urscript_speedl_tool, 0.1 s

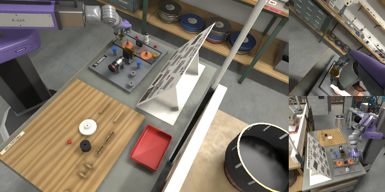R -79 777 913, 0 100 0, 51 0 86, 24, tips 16 28 121, 24 67 123, 6 66 122, -9 31 77, -18 32 69. Base. Camera 842, 5 83 56, 100 -6 0

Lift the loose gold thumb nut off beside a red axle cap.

speedl(in_tool([0.002, -0.003, 0.001, 0.00, -0.01, -0.36]), a=5)
rq_move(233)
set_thumb([0.000, 0.028, -0.004])
set_index([0.000, -0.018, -0.009])
set_middle([0.000, -0.024, -0.006])
set_ring([0.000, 0.000, 0.000])
set_little([0.000, 0.000, 0.000])
set_base([0.000, 0.000, 0.00])
